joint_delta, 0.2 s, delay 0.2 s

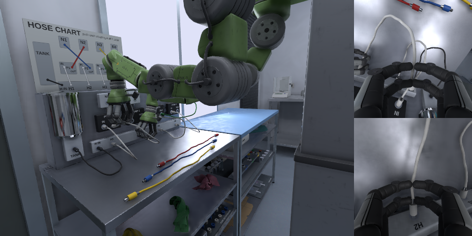R joints -10 27 33 35 164 109 67, 624 -18 887, 3 33 -94, 3 94 33, 0, tips 18 -8 132, 18 7 131, -18 9 130, -18 -9 131. L joints -4 -1 82 33 62 -150 -4, 540 164 1014, 1 0 -100, -34 94 0, 1, tips 19 9 131, 18 -8 131, -18 -6 129, -18 6 128. Torso joints 750. Base. Camera -105 571 1163, 63 -75 -18, -77 -64 -5

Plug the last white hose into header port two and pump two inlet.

R503531480482506485500500t500513490i500481487m500483489r500518488 L500509491497498503498499t500494496i500510494m500505497r500495497
